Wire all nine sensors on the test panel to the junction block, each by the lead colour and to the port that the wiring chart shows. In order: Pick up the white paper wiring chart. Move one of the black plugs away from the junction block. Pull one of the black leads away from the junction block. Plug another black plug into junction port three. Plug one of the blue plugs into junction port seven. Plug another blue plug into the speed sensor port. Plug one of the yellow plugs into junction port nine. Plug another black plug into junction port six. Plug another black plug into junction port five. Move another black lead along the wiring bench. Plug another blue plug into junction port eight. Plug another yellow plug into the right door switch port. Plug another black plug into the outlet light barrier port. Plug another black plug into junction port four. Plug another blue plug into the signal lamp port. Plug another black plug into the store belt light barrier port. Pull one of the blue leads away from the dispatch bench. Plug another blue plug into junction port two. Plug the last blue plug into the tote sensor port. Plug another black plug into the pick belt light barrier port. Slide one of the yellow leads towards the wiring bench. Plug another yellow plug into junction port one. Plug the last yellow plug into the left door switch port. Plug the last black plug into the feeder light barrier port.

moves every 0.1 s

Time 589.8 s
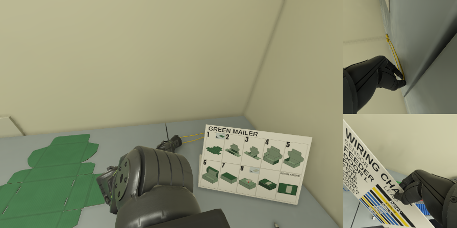C537 R595539064482598507592519467000t512533604i517543605m504542604r489540602l477541591e532514117 L505675409473560575407503464000t512468605i513451606m505464563r491466556l482467550e457616314 E577537

Lt500495500i501508498
Lt500495500i501509498
Lt500494500
Lt501494499i501505499
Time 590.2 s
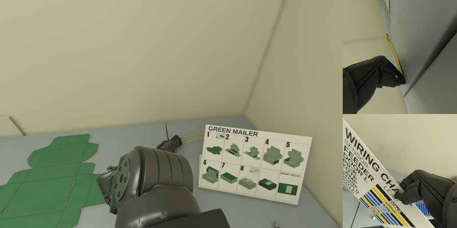C537 R595539064482598507592519467000t512533604i517543605m504542604r489540602l477541591e532514117 L505675409473560575407503464000t512465605i514454606m505464563r491466556l482467550e457616314 E577537

Lt501492497i502510497m500500498r500500499l500500499
Lt501491497i502512496m500500497r500500497l500500498
Li502512496
Lm501500497l500500498
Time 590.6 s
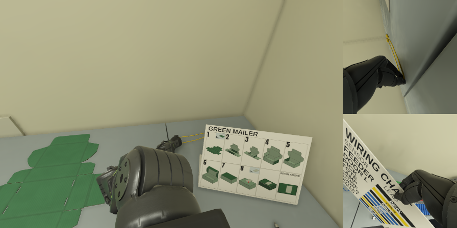C537 R595539064482598507592519467000t512533604i517543605m504542604r489540602l477541591e532514117 L505675409473560575407503464000t512465605i514455606m505464560r491466553l482467548e457616314 E577537

Lr500500498l501500498
Lm500500497r500500498
Ll500499498
Lr500499498
Lm500499499
L498501501l500499499
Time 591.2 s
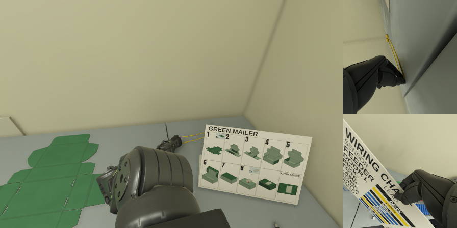C537 R595539064482598507592519467000t512533604i517543605m504542604r489540602l477541591e532514117 L505675409473560575407503464000t512465605i514455606m505463556r492466550l482466546e457616314 E577537

L498498502r500499499
L497493502
L497487502i502510497
L497484501t501492497r500500501
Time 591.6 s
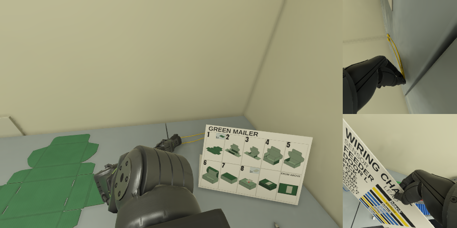C537 R595539064482598507592519467000t512533604i517543605m504542604r489540602l477541591e532514117 L504672409473560575407503463000t513465605i514457605m505463556r492465549l482465545e455615314 E577537

L498482500i501508497m500500501l501501501
L497485500
hold
Lt501491498
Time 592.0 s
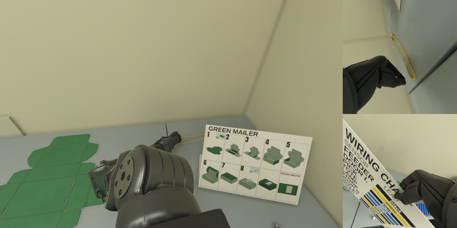C537 R595539064482598507592519467000t512533604i517543605m504542604r489540602l477541591e532514117 L503668409472560575407503463000t511467606i514460605m505463557r492465550l482466546e451611316 E577537

hold
Lt502489497
Li501505498
Lt502496499i500498501m500501502r500501502l500500502
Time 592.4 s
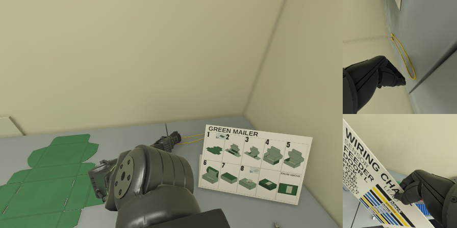C537 R595539064482598507592519467000t512533604i517543605m504542604r489540602l477541591e532514117 L503668409473560575407503463000t511467606i515460604m505463557r492465551l482466546e451611316 E577537

Lm500501504r500501503
Lr500501503l500501503
Lt501494498i500502499m500500503r500500502
Lt501495498i500503499
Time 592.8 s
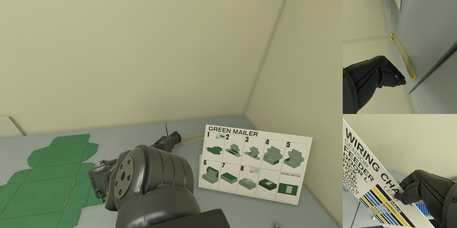C537 R595539064482598507592519467000t512533604i517543605m504542604r489540602l477541591e532514117 L503668409473560575407503463000t512465605i514457606m505464561r492466554l482467549e451611316 E577537

Lt501495498i500504499
Rm500496498 Lt502493498i501506498m500500499l500500499
Lt502494498i501505498m500500498r500500499l500499499
hold
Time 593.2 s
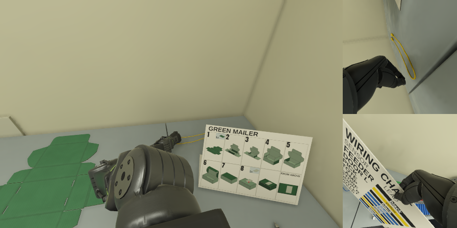C537 R595539064482598507592519467000t512533604i517543605m503543604r489540602l477541591e532514117 L503668409473560575407503463000t511466605i514458605m505464560r492466554l482467548e451611316 E577537

Lt501497499i500499500m500500501
Lt501497499r500500501l500500501
Lt501497499
Lm500500501r500500502
Ll500500501
Lm500500501
hold
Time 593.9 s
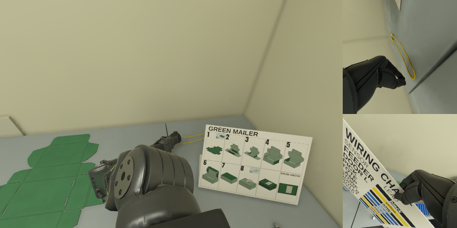C537 R595539064482598507592519467000t512533604i517543605m503543604r489540602l477541591e532514117 L503668409473560575407503463000t511468605i514459605m505464562r492466555l482467550e451611316 E577537

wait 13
Li500499500
hold
hold
hold
hold
hold
hold
hold
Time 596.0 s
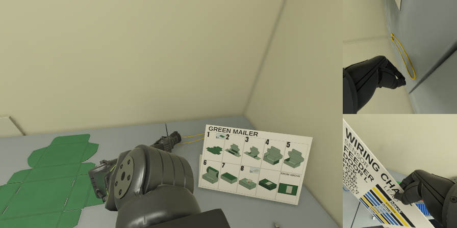C537 R595539064482598507592519467000t512533604i517543605m503543604r489540602l477541591e532514117 L503668409473560575407503463000t511467605i515459605m505464562r492466555l482467550e451611316 E577537

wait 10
Li500498500
hold
hold
hold
hold
hold
hold
hold
Li500499500
hold
hold
hold
Li500498500
hold
hold
hold
hold
L505505503500497500500
L511510506500495500500
L513514508500494500500
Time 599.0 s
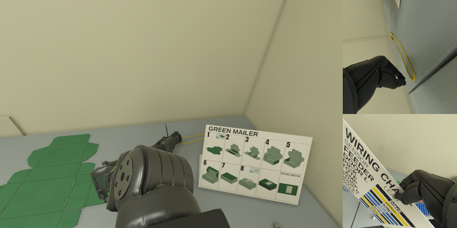C537 R595539064482598507592519467000t512533604i517543605m503543604r489540602l477541591e532514117 L504668410471560574408503462000t511467605i515458605m505464562r492466555l482467550e454613316 E577537

L511515507500495500500i500499500
L507514504
L503513501
L500509500
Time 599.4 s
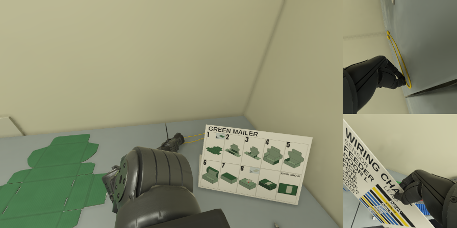C537 R595539064482598507592519467000t512533604i517543605m503543604r489540602l477541591e532514117 L507673411467560573410503457000t511467605i515459605m505464562r492466555l482467550e460618315 E577537

Rm500497499r503493496 L498505501
L491501503498499499500
L483500505497498498500
Rt501531482r500494497 L476500506495497498500
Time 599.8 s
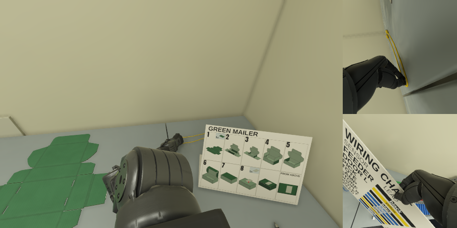C537 R595539064482598507592519467000t512533604i517543605m503543604r491540602l477541591e532514117 L505675412467562572410503456000t511467605i515459605m505464562r492466555l482467550e460617316 E577537

Rr500496497 L474500507495497497500
L473499507495497497500t502489497i501507497m500500498r500500498l501500498
Rr502492496 L472499508495497497500t502488497m500500497
Ri499478487r501494497 L471499508494497497500i501507497r500500497
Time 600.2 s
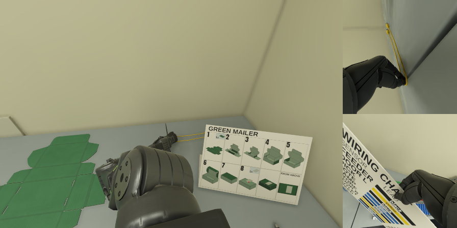C537 R595539064482598507592519467000t512533604i517543605m503543604r491541602l477541591e532514117 L497674414467567567412503453000t511467605i516460604m505464561r492466554l482467548e455612319 E577537

Rm501497498r500495497l502499500 L472499508494497497500m500500497l500500498
Rl500499500 L472500508495497497500m500500497r500500498l500500498
L472500507495497497500t503488497i500506498r500500498l500500498
Rm500496498r501494497l501500500 L472500507495497497500m500500498l500499498
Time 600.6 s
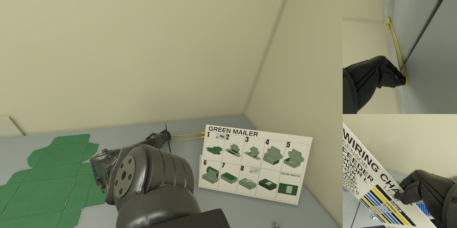C537 R595539064482598507592519467000t512534604i517543605m503543604r490541602l478540591e532514117 L487674416467572561414503450000t510466605i516461604m505464557r492466551l482467546e450606323 E577537

L472500507495497497500m500499499r500499498
L472500508495497497500
Rl499500500 L473500508495497497500
L473500508495497497500
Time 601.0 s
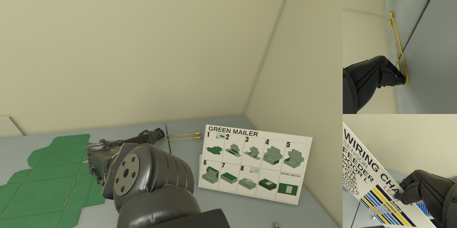C537 R595539064482598507592519467000t512534604i517543605m503543604r490541602l479540592e532514117 L478674419468577556415503447000t510465605i516458605m505463556r492465550l482466545e448599327 E577537

L476500507495498497500
L483500505
hold
hold
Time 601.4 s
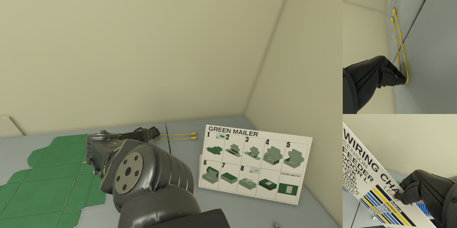C537 R595539064482598507592519467000t512534604i517543605m503543604r490541602l478540592e532514117 L472674420469580552416503445000t510464605i516458605m505463556r492465550l482466545e447594330 E577537

hold
hold
L500500501
hold
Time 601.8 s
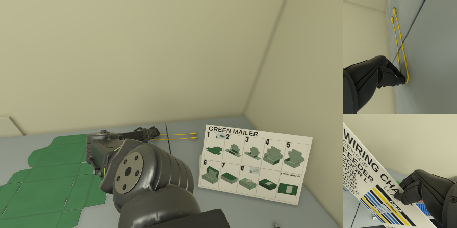C537 R595539064482598507592519467000t512534604i517543605m503543604r490541602l478540592e532514117 L472674420469580552416503445000t510464605i516458605m505463556r492465550l482466545e447594330 E577537

hold
L507500494499498499500
L515500486498497498500
L522500480497497497500
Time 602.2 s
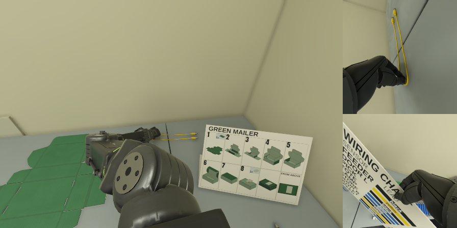C537 R595539064482598507592519467000t512534604i517543605m503543604r490541602l478540592e532514116 L474674418469581550417503444000t510464605i516458605m505463556r492465550l482466545e446594329 E577537

L525500477496497497500
L526500476496496497500
L526500475496496497500
L524500474496496497500
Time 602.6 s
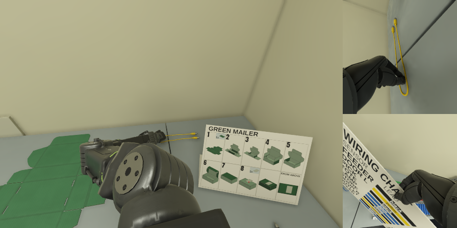C537 R595539064482598507592519467000t512534604i517543605m503543604r490541602l478540592e532514117 L483674410469584546420504440000t510464605i516458605m505463556r492465550l482466545e444598324 E577537

L522500472497497497500e494509484
L519500470497497498500e494509482
L516500468498497498500e494510479
L514500467498497498500e494511476
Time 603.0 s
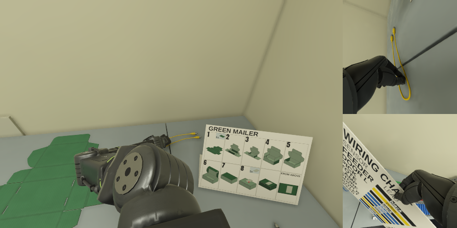C537 R595539064482598507592519467000t512534604i517543605m503543604r490541602l478540592e532514117 L489674401470586542422504437000t510464605i516458605m505463556r492465550l482466545e442601318 E577537

L512500466498497498500
L511500466
Rm501496498r501495498 L510501465498498499500
L509501465
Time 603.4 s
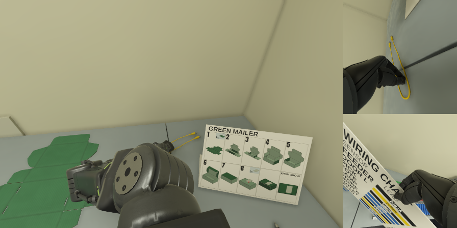C537 R595539064482598507592519467000t512534604i517543605m503543604r490541602l478540592e532514117 L494674387470587539425504435000t510464605i516458605m505463556r492465550l482466545e440605309 E577537

L508501465499499499500
L506501465499499499500
L506501465
L505500465499500499500
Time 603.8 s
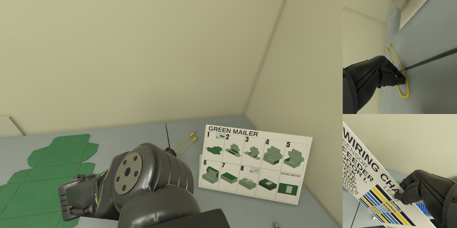C537 R595539064482598507592519467000t512534604i517543605m503543604r490541602l478541592e532514117 L496674375470588538425504433000t510464605i516458605m505463556r492465550l482466545e438608299 E577537

L505500465499500499500
L505501464
L505501464499500499500
L505501465
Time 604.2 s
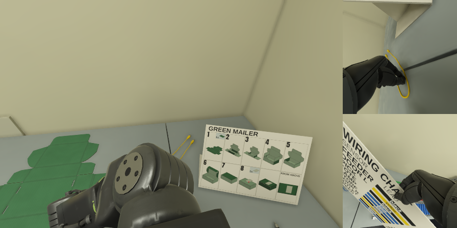C537 R595539064482598507592519467000t512534604i517543605m503543604r490541602l478541592e532514117 L498674363471588538425504433000t510464605i516458605m505463556r492465550l482466545e438609288 E577537

L506501465
L506501465499500499500
L506501465
L505500467e501498473
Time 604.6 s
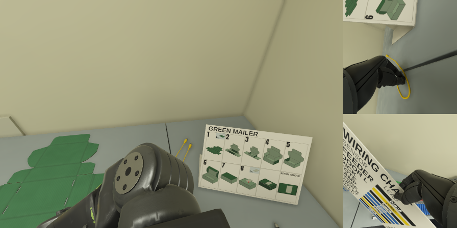C537 R595539064482598507592519467000t512534604i517543605m503543604r490541602l478541592e532514117 L500674350472589537425504434000t510464605i516458605m505463556r492465550l482466545e438610278 E577537

L504500472499500500500
L502500482
L501500491
L500495499
